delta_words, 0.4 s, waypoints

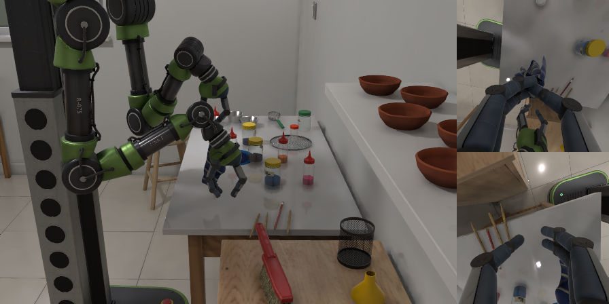R -13 614 1231, 0 100 -1, -97 1 25, 27, tips 0 -23 145, 12 21 147, -12 21 147. L -49 473 1423, 0 100 0, 99 0 10, 0, tips 0 2 141, 12 -3 143, -12 -7 145. Base. Camera 728, 0 37 93, 100 1 0

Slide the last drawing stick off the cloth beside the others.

R left 4 up 3 near 1 tipaway 0 open 1t500499500i500501500m500500500 L left 4 up 3 near 13 cw 1t500488494i500509496m500515493 B500500500
